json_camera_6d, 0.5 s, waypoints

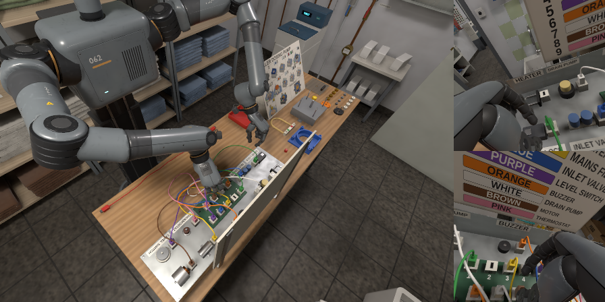R -41 124 822, 7 49 87, 39 79 -47, 10, tips 17 28 123, 25 65 125, 6 44 75, -13 40 67. L 120 -42 967, -20 74 65, -90 -40 19, 7, tips 17 -30 123, 25 -63 125, 6 -44 74, -13 -40 66. Base. Camera 858, 8 -60 -79
{"right": {"position": [-0.041, 0.124, 0.822], "rotation": [0.920, -0.370, 0.132, 0.386, 0.791, -0.474], "gripper": 0.010, "thumb": [0.017, 0.028, 0.123], "index": [0.025, 0.065, 0.125], "middle": [0.006, 0.044, 0.075], "ring": [-0.013, 0.040, 0.067]}, "left": {"position": [0.120, -0.042, 0.967], "rotation": [-0.400, 0.542, -0.739, -0.895, -0.404, 0.188], "gripper": 0.007, "thumb": [0.017, -0.030, 0.123], "index": [0.025, -0.063, 0.125], "middle": [0.006, -0.044, 0.074], "ring": [-0.013, -0.040, 0.066]}, "base": [0.000, 0.000, 0.000]}

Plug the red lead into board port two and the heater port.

{"right": {"position": [-0.239, 0.136, 0.798], "rotation": [0.888, -0.243, 0.390, 0.436, 0.713, -0.548], "gripper": 0.010, "thumb": [0.017, 0.028, 0.123], "index": [0.025, 0.064, 0.125], "middle": [0.006, 0.044, 0.076], "ring": [-0.013, 0.040, 0.067]}, "left": {"position": [0.019, -0.119, 1.014], "rotation": [-0.431, 0.770, -0.471, -0.902, -0.343, 0.264], "gripper": 0.009, "thumb": [0.017, -0.028, 0.124], "index": [0.025, -0.064, 0.125], "middle": [0.006, -0.044, 0.075], "ring": [-0.013, -0.040, 0.067]}, "base": [0.000, 0.000, 0.000]}
